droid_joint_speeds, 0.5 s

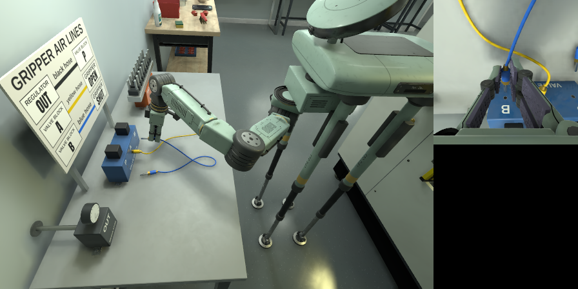R joints -57 103 78 104 -95 -90 -49, 759 29 914, 24 2 -97, 0 100 2, 14. Torso joints 584. Base. Camera 573 684 1536, -8 -70 -71, -100 5 6

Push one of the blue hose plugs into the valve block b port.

[0.07, -0.01, 0.02, -0.12, 0.02, 0.00, 0.03, 1.00, 0.000, 0.000, 0.000, 0.000]
